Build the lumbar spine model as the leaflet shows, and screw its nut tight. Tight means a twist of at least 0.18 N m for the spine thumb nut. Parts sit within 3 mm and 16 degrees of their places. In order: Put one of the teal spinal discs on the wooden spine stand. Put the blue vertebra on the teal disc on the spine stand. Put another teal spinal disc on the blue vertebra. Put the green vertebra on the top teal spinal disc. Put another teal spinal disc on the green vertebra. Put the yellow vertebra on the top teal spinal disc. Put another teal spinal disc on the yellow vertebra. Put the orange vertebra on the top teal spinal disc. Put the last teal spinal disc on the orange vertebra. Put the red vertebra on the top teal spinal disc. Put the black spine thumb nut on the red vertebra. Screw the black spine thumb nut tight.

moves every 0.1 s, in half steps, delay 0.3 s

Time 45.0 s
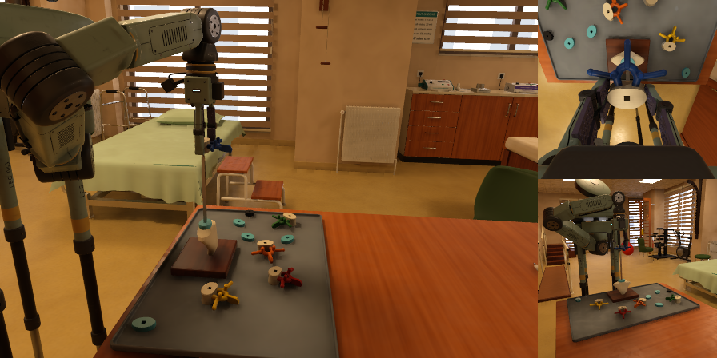C519 R464552456499600500493500400049e425514378

R500506500
R500506500
R500506500
R500506500
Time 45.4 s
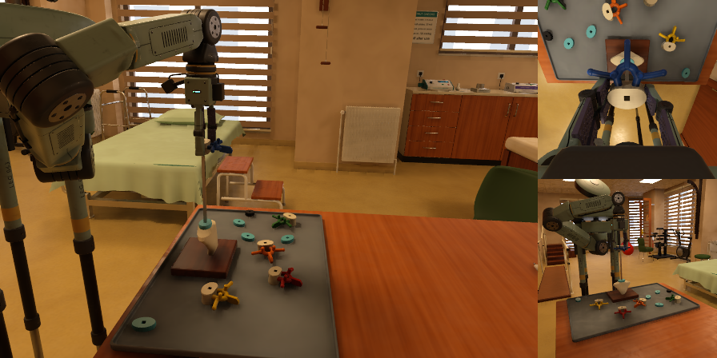C519 R464553456499600500493500400049e425514378

R500506500
R500506500
R500506500
R500504500
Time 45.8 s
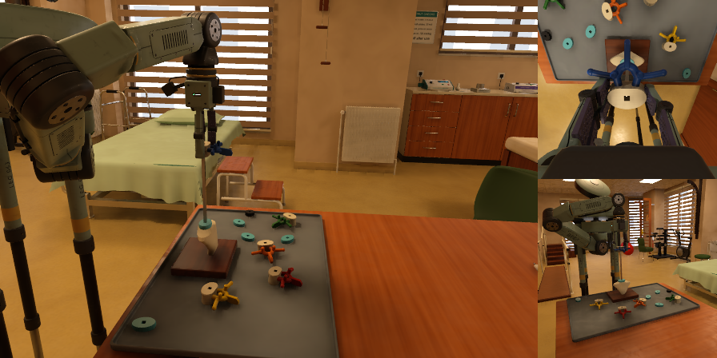C519 R464554456499600500492500400049e426515377

hold
R503502501
hold
hold
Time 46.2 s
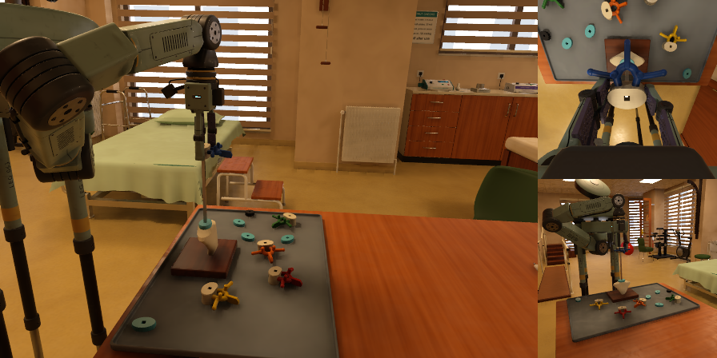C519 R464555456499600500493500400049e426515377

R502502499
R502506499
R502508499
R502508499
R502506499
R502506499
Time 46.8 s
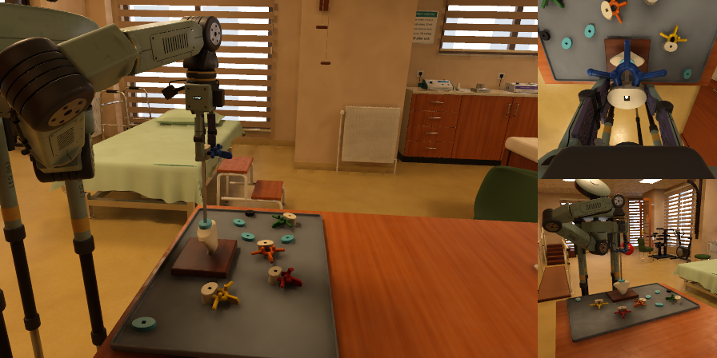C519 R464556456499600500493500400049e426516377

hold
hold
hold
R502504499
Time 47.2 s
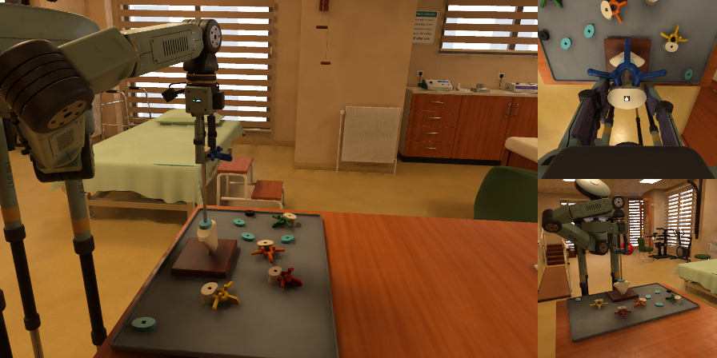C519 R464557456499600500493500400049e426516377

R501506497
R501512497
R502516499
R502520499
R502522499e511518495
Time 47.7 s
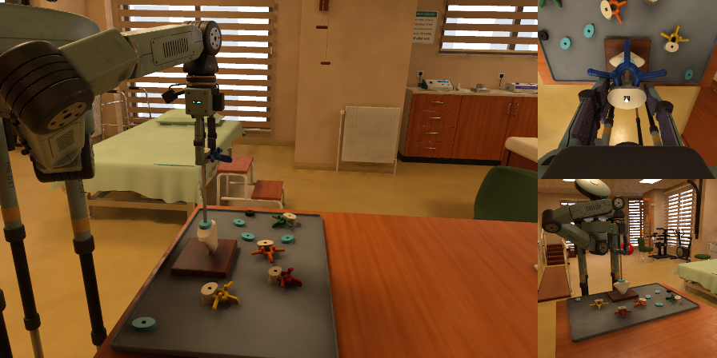C519 R464558456499600500493500400049e426517376

R502524499e515526493
R502526499e515528493
R502524499e511522495
R500524500e507516496
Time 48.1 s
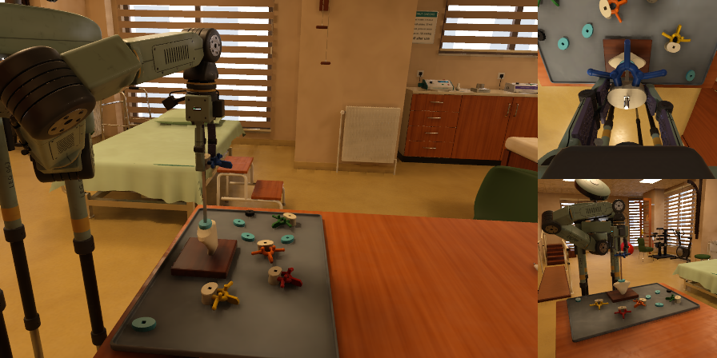C519 R464562456499600500493500400049e427519376

R500524500
R502522499
R502520499
R501520502
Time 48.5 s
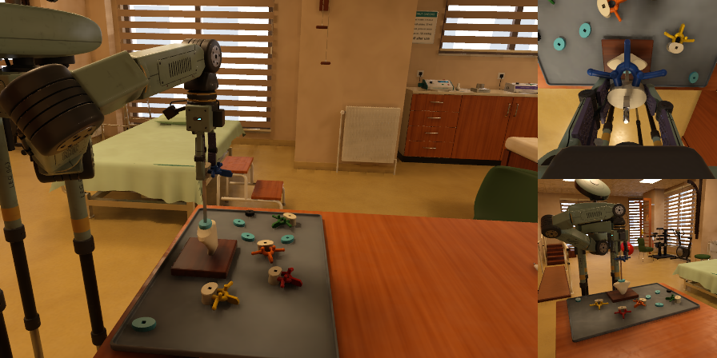C519 R464567456499600500493500400049e429524374

R501518502
R501516502
R501510502
R501506502
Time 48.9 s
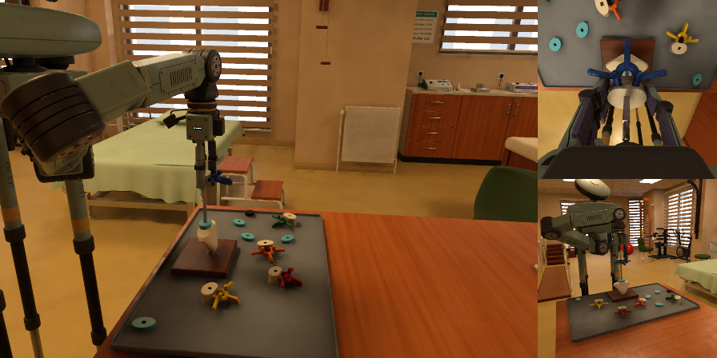C519 R464572456499600500493500400049e430526374

R501504502
hold
hold
hold
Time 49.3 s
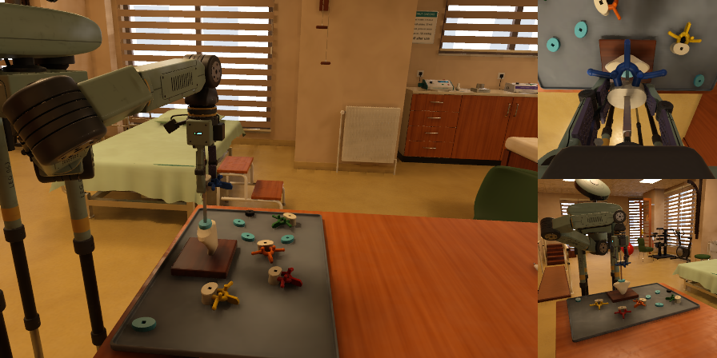C519 R464575456499600500493500400049e430527374

R501500502500500500515
R501500502500500500511
hold
hold
hold
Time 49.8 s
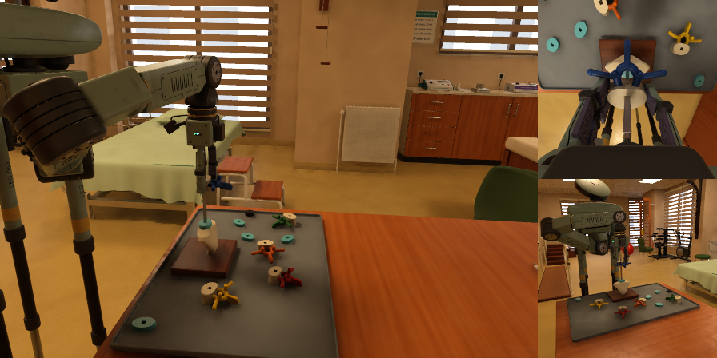C519 R464575456499600500493500400051e430527374

hold
R506496499500502500500
R515492498
R527488497500504500500
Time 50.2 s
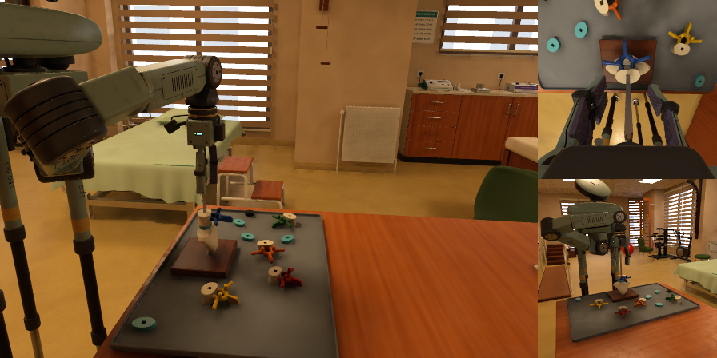C519 R464575456499600500493500400060e431527374

R536486497500506500500
R547482499500508500500
R553480505499510498497
R556482517499518498500
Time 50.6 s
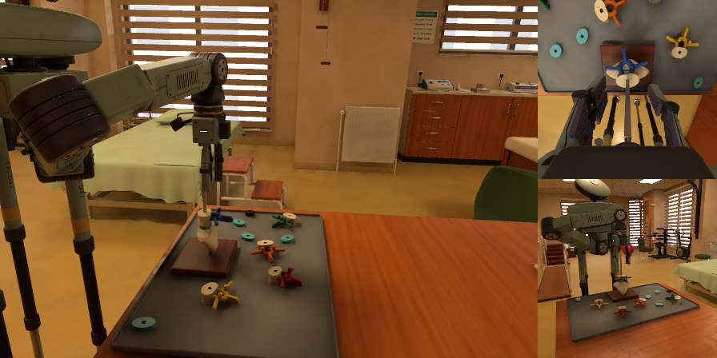C519 R468573456499600500490500400061e432526374

R553486528500526500500
R545494538500528500500e542488537
R536500543499528498500e547504534
R530506545501528497500e543504535
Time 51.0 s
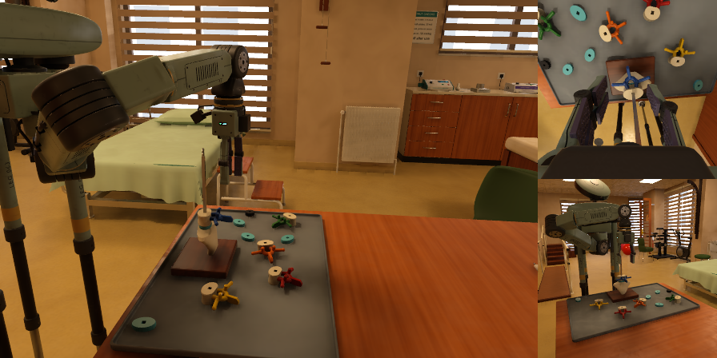C519 R480569458499600500479499402058e437523379

R529512546501530497495e541506536
R522524550500528500500e539506537
R513536555500528500492e544518536
R504546552501526497500
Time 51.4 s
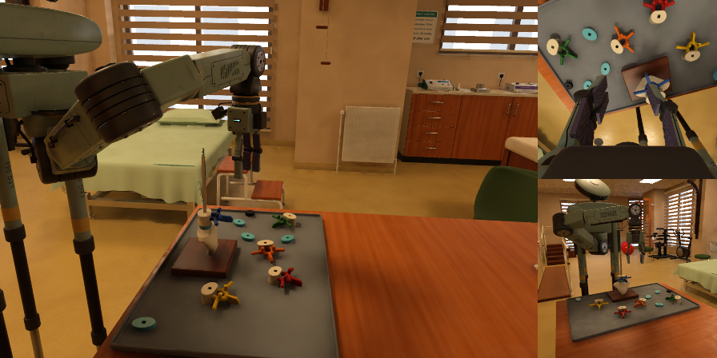C519 R488569467499600500458499409058e446522387

R495554545502522499497
R491556539502518499500
R491560534500516500500
R493562526500512500500
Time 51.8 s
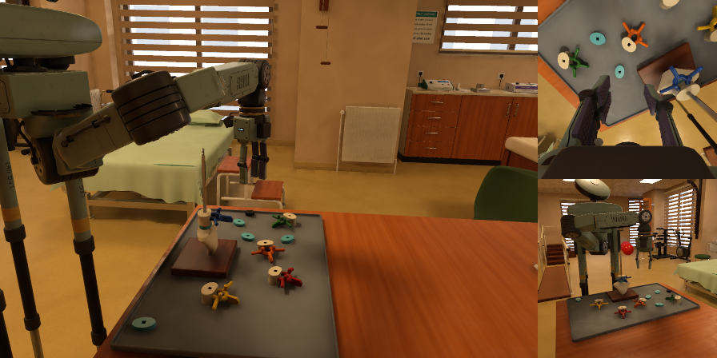C519 R490578479499600500440499420048e455525395

R496560519502508499500
R497558511
R499554506502502499500
R499546503
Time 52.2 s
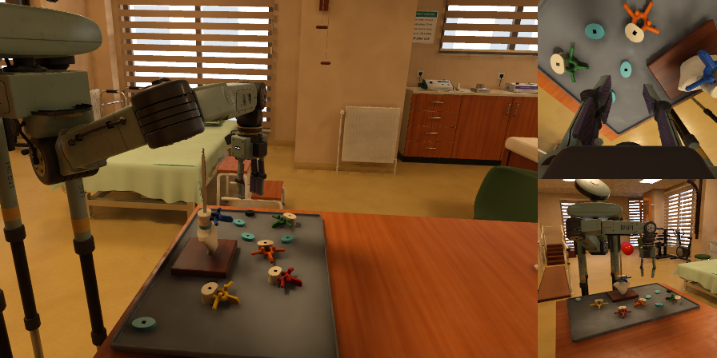C519 R488591486499600499432499427046e460528400

R501534502
R500526500500500500500
R500520500
R500510500
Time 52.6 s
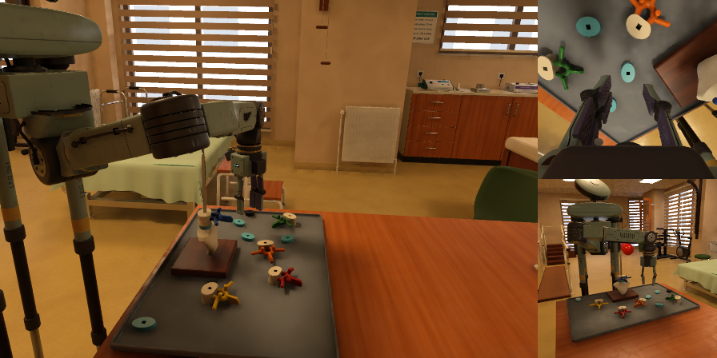C519 R488602487499600500431499428046e463533401

hold
hold
R499506498
R499514498
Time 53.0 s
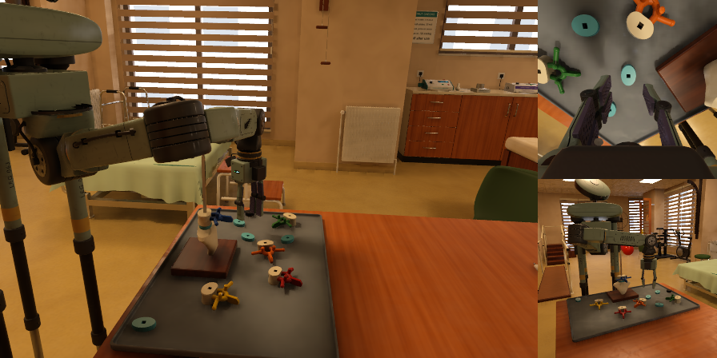C519 R488606487499600500431499428046e464535401

R500520500
R498524501
R497530499
R498536497
R501538497
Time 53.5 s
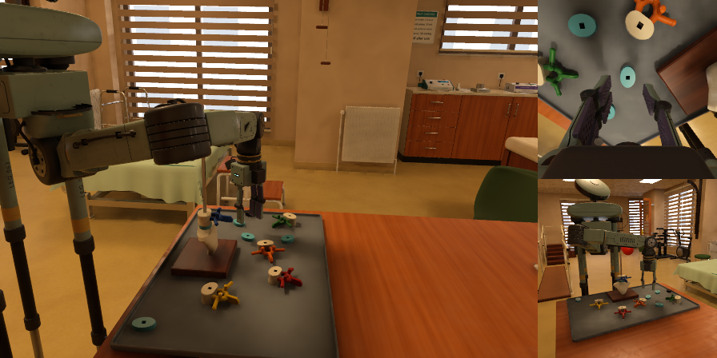C519 R488609487499600500431499428046e464536401

R502536499
R500528500
R499522498
R500516500
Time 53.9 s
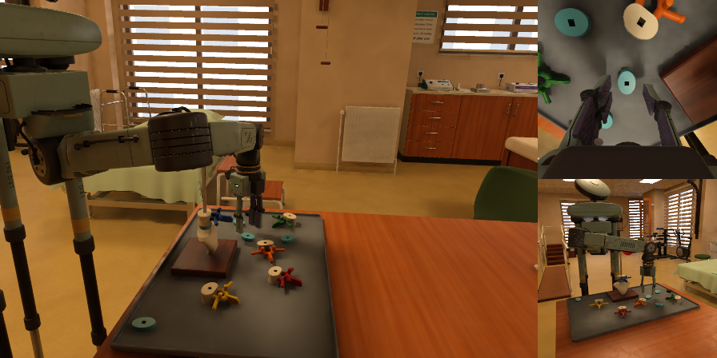C519 R488616486499600500431499428046e465539401

R500512500
hold
hold
hold
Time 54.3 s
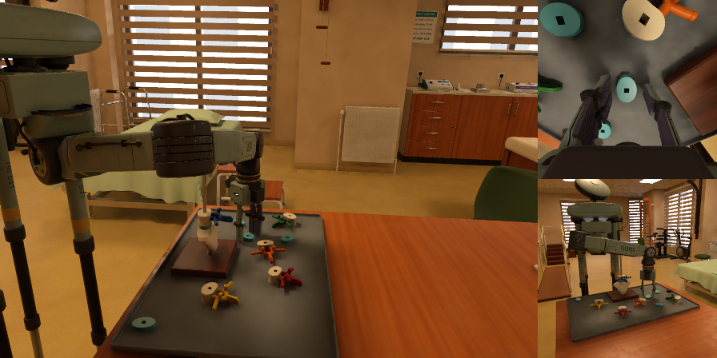C519 R488621486499600500431499428046e466542401

R500500500500500500476
hold
hold
hold
hold
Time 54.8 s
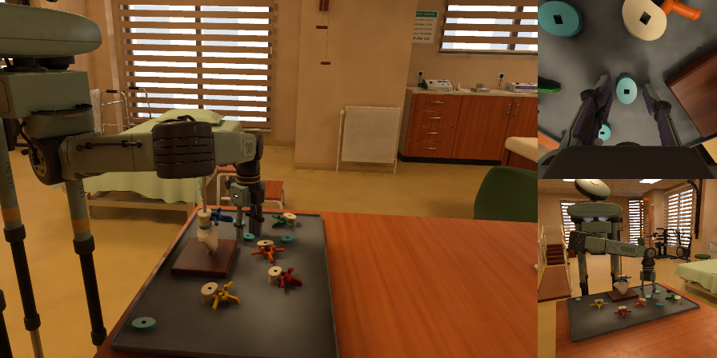C519 R488622486499600500431499428044e466542401

hold
hold
R500500500500500500494
hold
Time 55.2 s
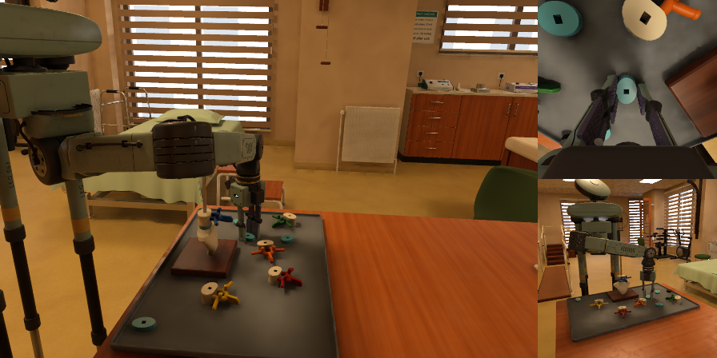C519 R488622486499600500431499428027e466542401

hold
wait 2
R500492500
R501484502
R501476502
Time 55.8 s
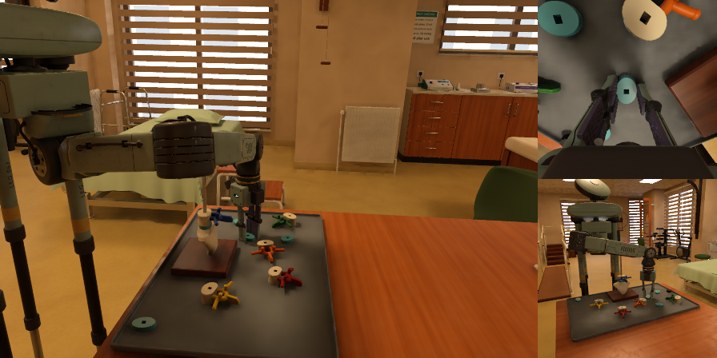C519 R488622486499600500431499428027e466542401

R501468502
R501460502
R500454500
R499442498500504500500
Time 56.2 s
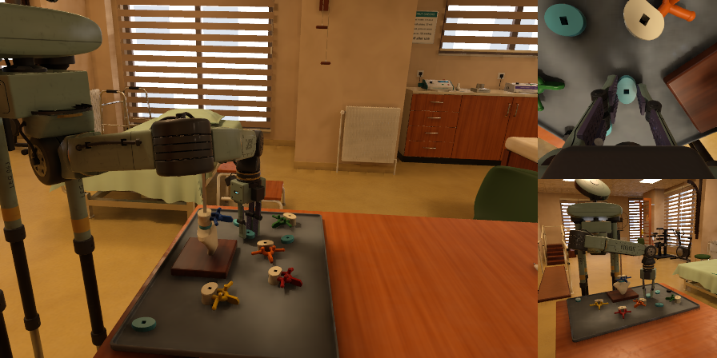C519 R488619487499600500431499428027e465541401

R497438495500508500500
R497434492498514501500
R498434489498520501500
R497438488500526500500e484478489
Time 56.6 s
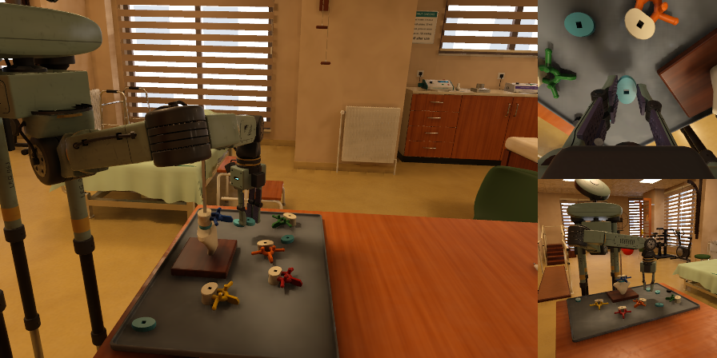C519 R488608487499600500430500429027e464536400

R494440487500530500500e490498487
R495442489501530502500e489492490
R494442490499530503500e488480496
R491440489498530501500e492492495
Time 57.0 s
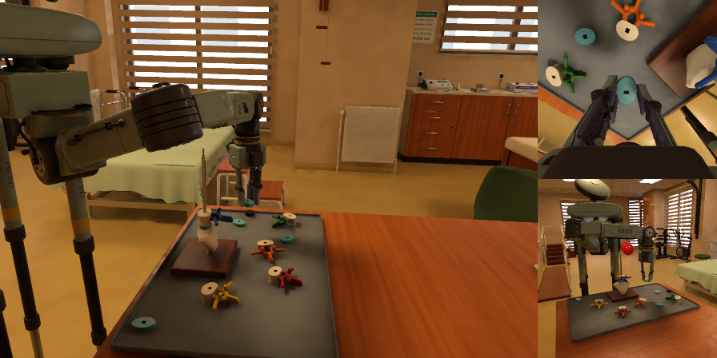C519 R487594485500600500420500440027e460529399

R490438485500530500500e492498491
R490436480500530500500e484484489
R487436480498528501500e475466490
R483436477498526501500
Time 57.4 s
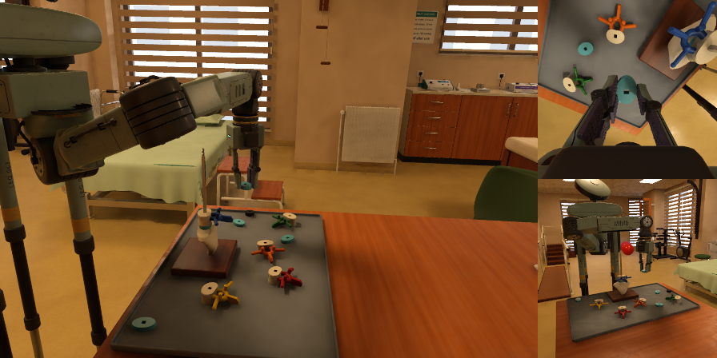C519 R485581482499600500409499459027e458527397

R482438476500526500500
R482438476500524500500
R483440477498522501500
R481442477498520501500
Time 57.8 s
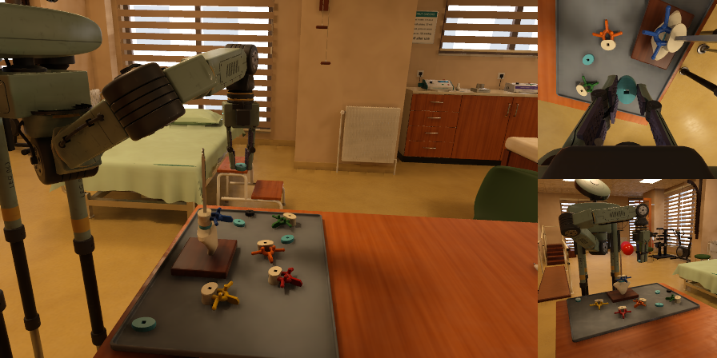C519 R483567478499600500402499480027e452521394

R473446472500518500500
R466454465500516500500
R461462461499514503500
R458474460499508503500
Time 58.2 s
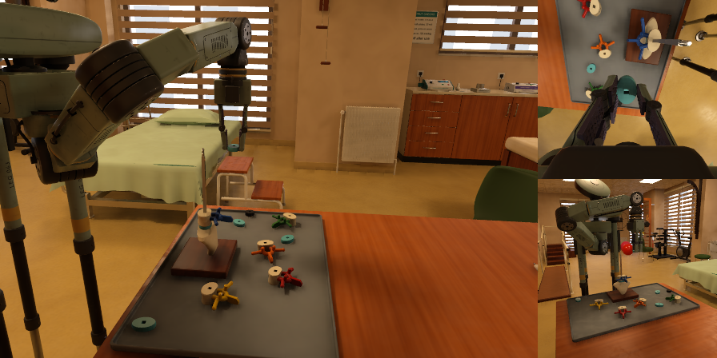C519 R479553472500600500400500497027e445514391

R461488463
R463498464
R468504468
R478514476
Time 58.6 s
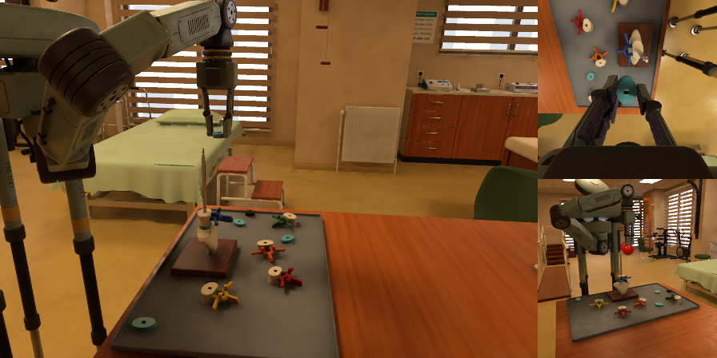C519 R470545464500600501400500507027e436512386

R489520486
R497522495
R502518499
R502508499500502500500
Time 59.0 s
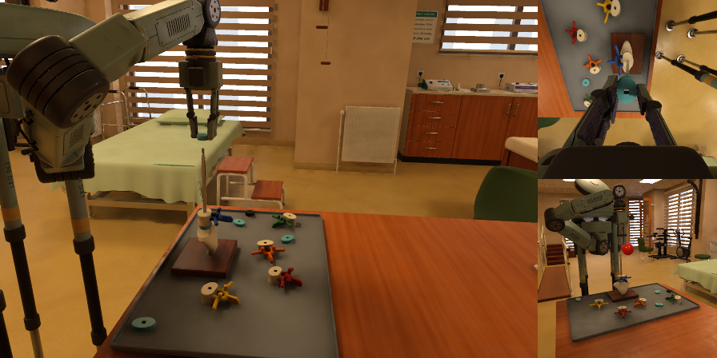C519 R463545457500600501400500507027e430515379

R500502500
hold
hold
R502502499
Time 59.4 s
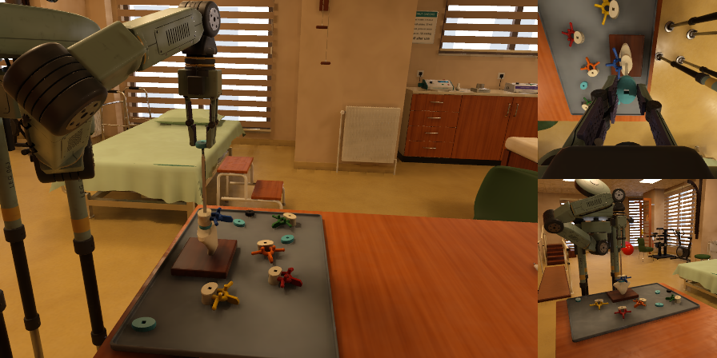C519 R463549457499600500400499508027e429517378

R502506499
R500510500
R500512500
R500512500
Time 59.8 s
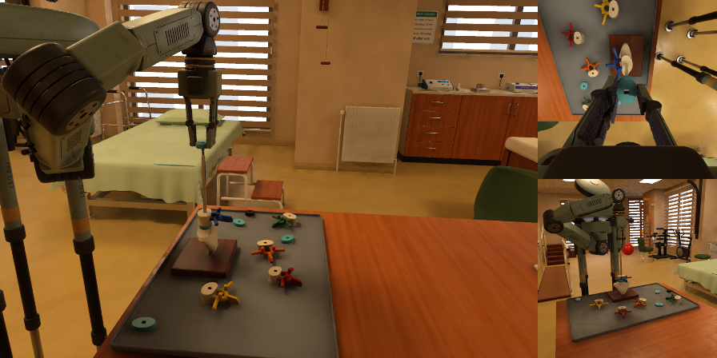C519 R463549456499600501400499508027e429517378

R500512500
R500510500
R500510500
R500510500
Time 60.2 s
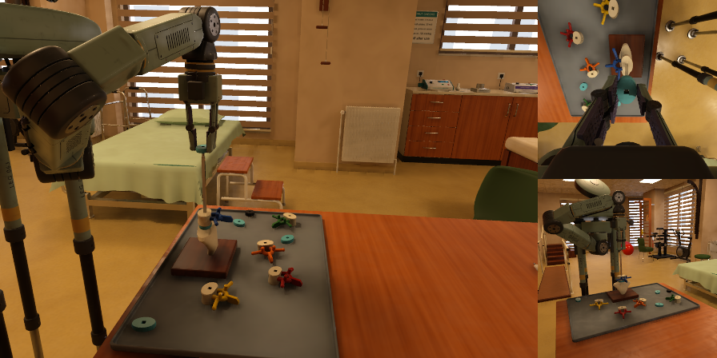C519 R463552457499600500400499508027e429518377

R501510502
R501508502
R500508500
R502506499
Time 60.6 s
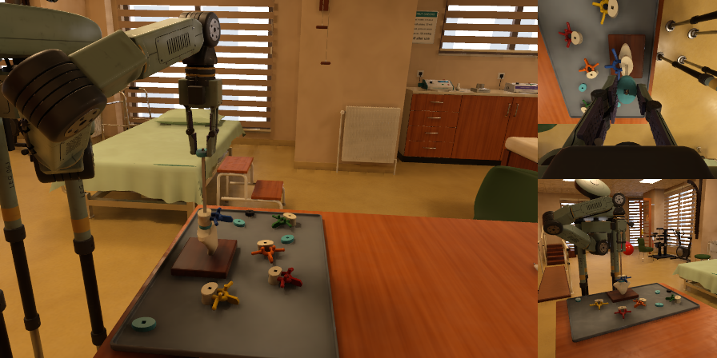C519 R463554457499600501400499508027e430519377

R502506499
hold
hold
hold
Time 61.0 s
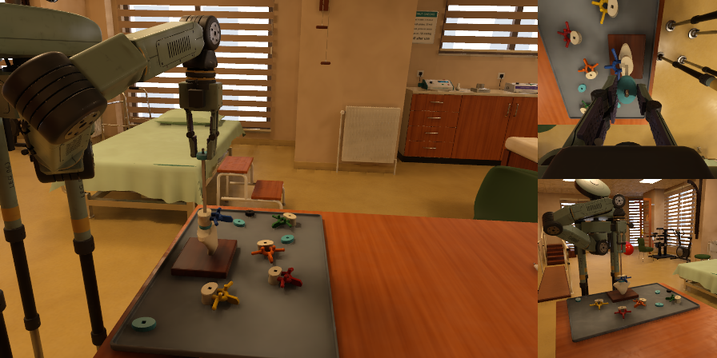C519 R463556457499600501400499508027e430520377

R502504499
R502510499
R502516499
R502520499
R500526500
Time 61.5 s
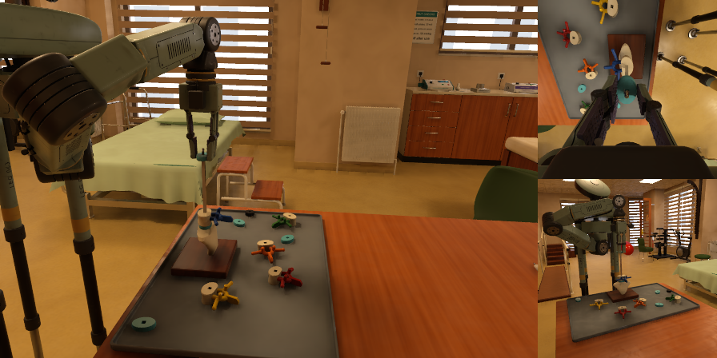C519 R463557457499600501400499508027e430520377

R500530500
R502532499
R502530499
R502532499
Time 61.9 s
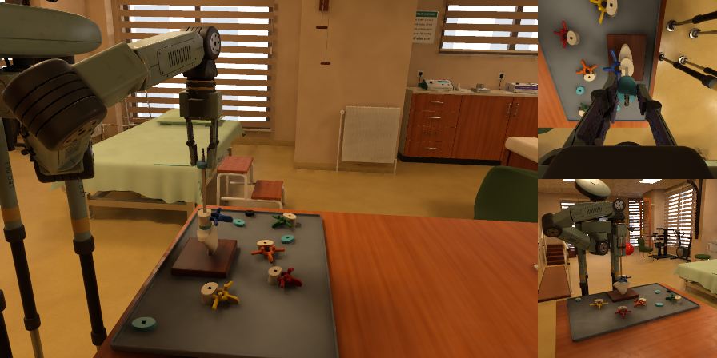C519 R463561456499600501400499508027e430522376

R502532499
R502528499
R502524499
R502522499
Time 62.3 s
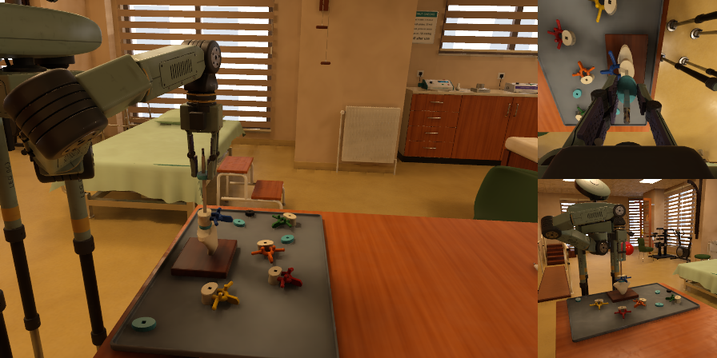C519 R463568456499600500400499508027e430525375

R502518499
R502514499
R503510498
R503506498
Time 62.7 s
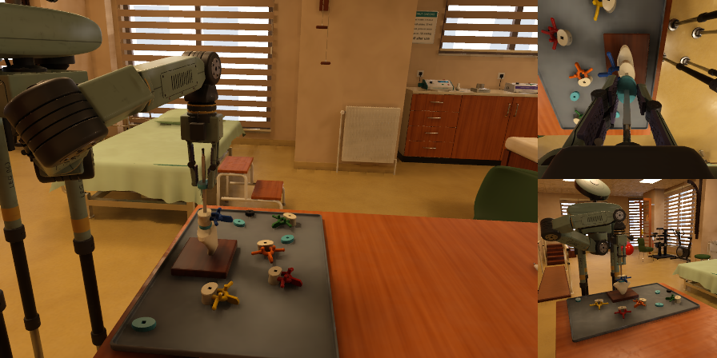C519 R463573456499600501400499508027e431527374

hold
hold
R502500499499500498515
hold
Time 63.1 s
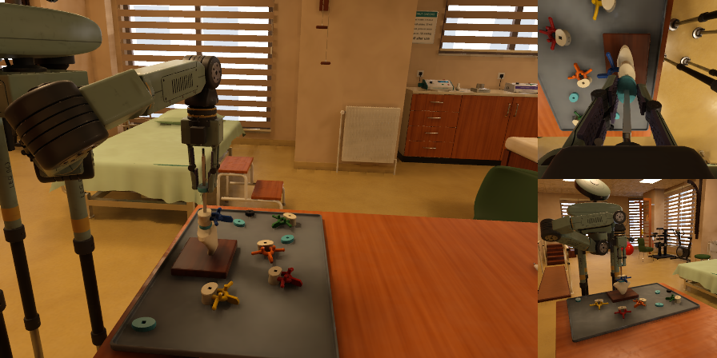C519 R463575456499600501400499508027e431528373

hold
hold
hold
hold
R500500500
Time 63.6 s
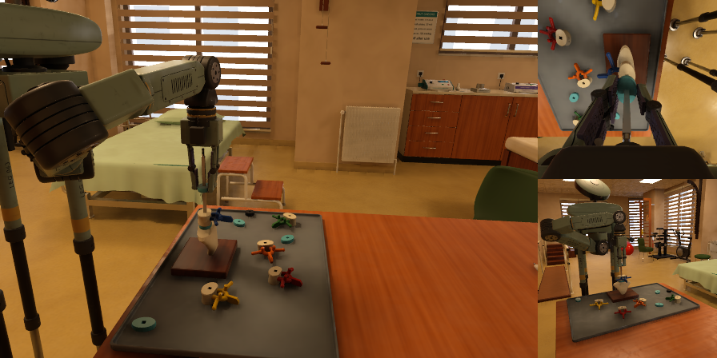C519 R464575456499600501400499508029e431528373

hold
hold
hold
R498498508
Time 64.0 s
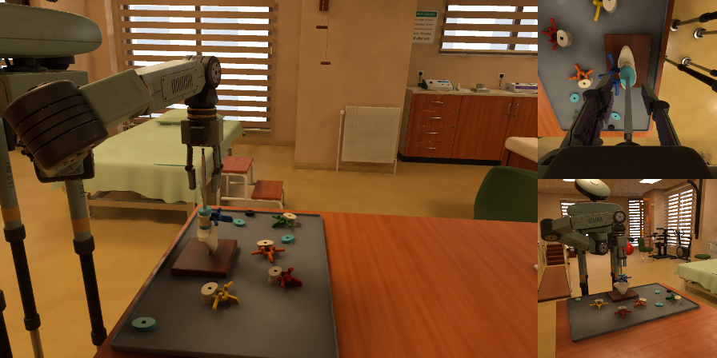C519 R464575456500600500400500508042e431528373

R498494520500502500505
R500488531500506500500
R504486537500508500510
R510484546500510500500e537476536
R515484554500514500504e555494543
R526490557500518500500e557496547
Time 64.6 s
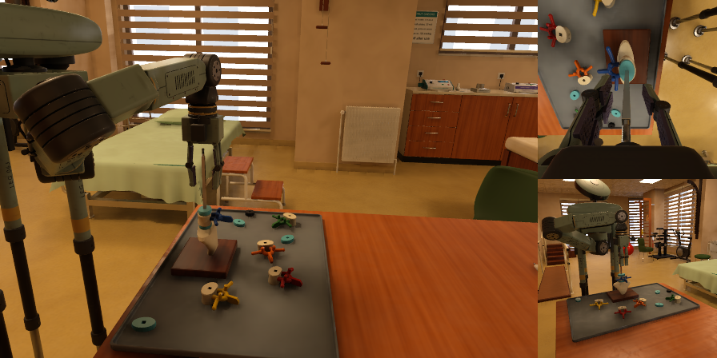C519 R464574460500600500401500510047e433525376

R539498556500522500500e557498549
R549504552502522499500e549498548
R555510546502522499500e546508544
R560512543500524500500e545508545
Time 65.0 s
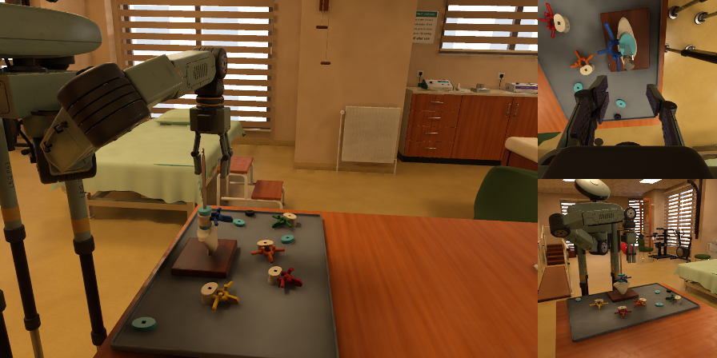C519 R467571471499600500402499520056e444522385

R560512543500524500503
R560512543501524497500e538508545
R561512542501524497500e545528545
R560516543502524499500e541526547
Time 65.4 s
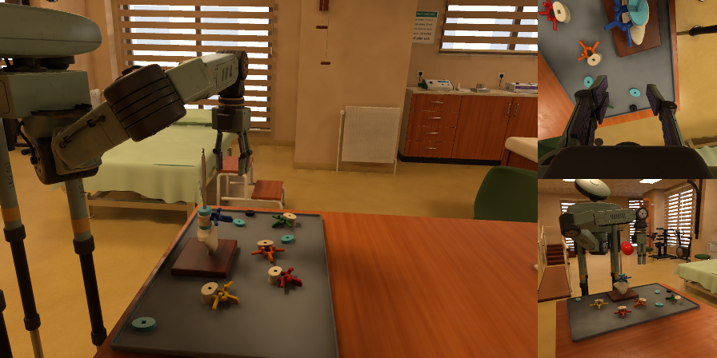C519 R479572482499600500407499537056e455523396

R558518544502524499500e532512548
R556516541501524497500e526504550
R556518541501524497500
R559524541501524497503
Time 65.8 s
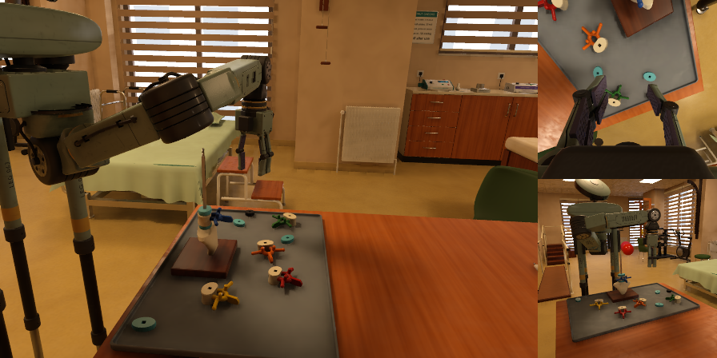C519 R492575492499600500416499554059e464526407

R558526544500522500500
R555532543500520500500
R549540538501518497500
R540552534501516497500
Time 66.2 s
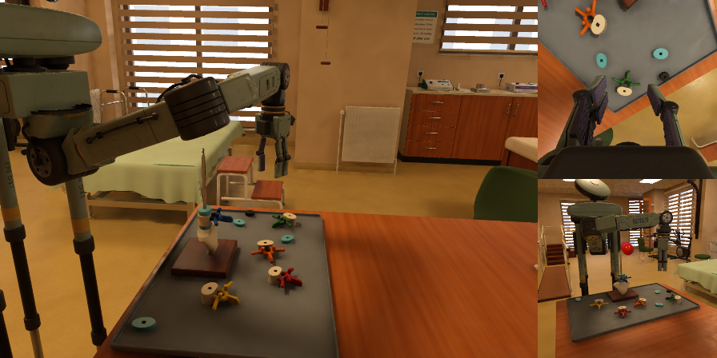C519 R505579501499600500427499568059e470528418

R527562528501512497500
R519568526502508499500
R515570521502506499500
R508562514
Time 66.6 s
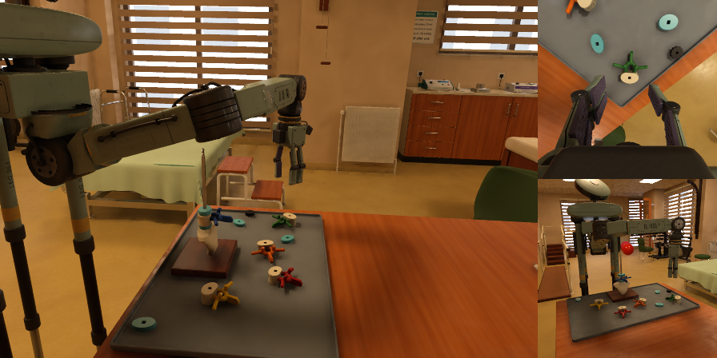C519 R515588509499600500437500578062e475532429

R501556506
R498546501
R499538498
R499530498
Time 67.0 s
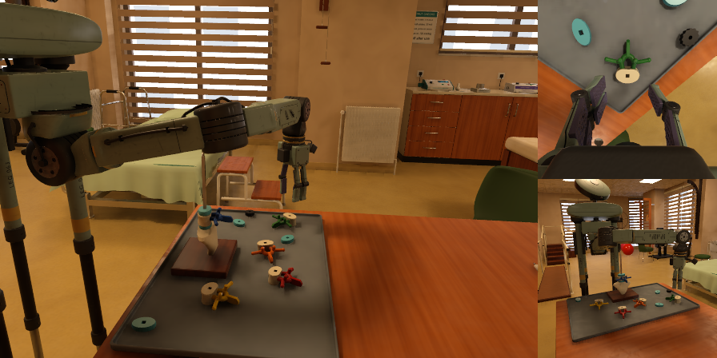C519 R519603514499600500441499581062e477540434

R499522498
hold
hold
R500500500
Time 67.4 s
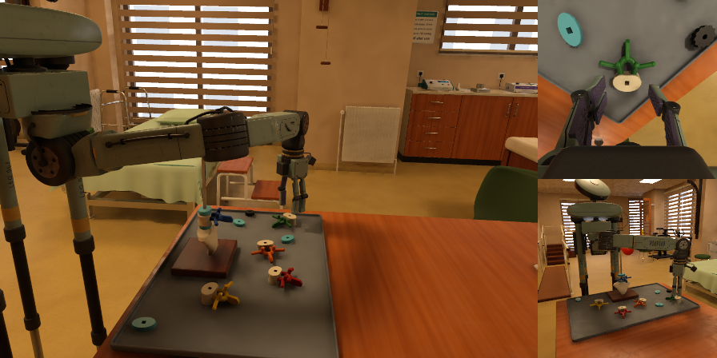C519 R518611514500600501441499581062e478544433

R500500500
hold
R500502500
R502508499500502500500
R502514499
R500520500
